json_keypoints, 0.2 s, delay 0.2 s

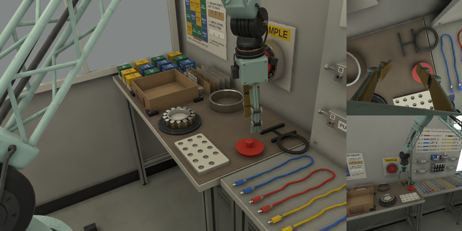R 769 336 71, 5 0 -100, -39 -92 -2, 94. Camera 197 -421 646, 30 81 -50, 91 -40 -11
{"arm": {"points": [762.5, 336.0, 190.9, 791.4, 387.9, 72.1, 746.5, 283.4, 70.0]}}

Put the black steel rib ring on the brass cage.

{"arm": {"points": [789.2, 292.6, 188.0, 836.6, 337.7, 70.1, 756.7, 244.3, 66.4]}}
